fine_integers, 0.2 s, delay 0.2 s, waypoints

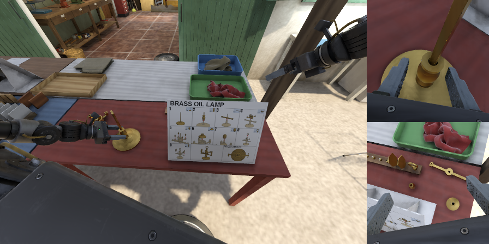R 693 -146 371, 45 46 -77, 71 -71 0, 110. L 405 478 67, 63 -53 -57, -64 -77 0, 56. Base. Camera 124 28 633, 62 24 -75, 36 -93 0
69294,-14630,37093,-25196,-10455,-9185,11000,40480,47775,6661,23796,-8673,12456,5573,0,0,0

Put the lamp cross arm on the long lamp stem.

69229,-14681,37162,-25180,-10478,-9215,11000,36370,51403,10582,23840,-8681,12466,5573,1,0,1
